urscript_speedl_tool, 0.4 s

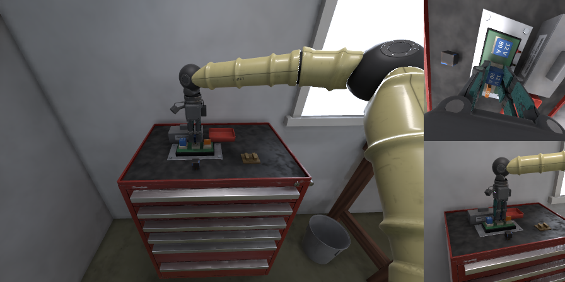R -70 335 579, 0 100 0, -3 0 100, 27. Camera 416, 0 53 85, 100 0 0

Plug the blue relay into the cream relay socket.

speedl(in_tool([0.000, -0.005, 0.036, 0.00, 0.00, 0.01]), a=5)
rq_move(254)
